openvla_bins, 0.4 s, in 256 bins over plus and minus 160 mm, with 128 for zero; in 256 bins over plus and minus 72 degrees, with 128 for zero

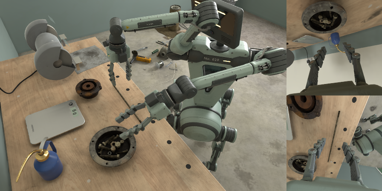R -100 -75 936, 0 72 69, 86 -35 36, 60. L -67 104 705, -83 54 16, 29 66 -69, 59. Camera 715, 0 -72 -69

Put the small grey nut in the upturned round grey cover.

128 128 128 128 128 128 131 129 127 127 128 128 128 131
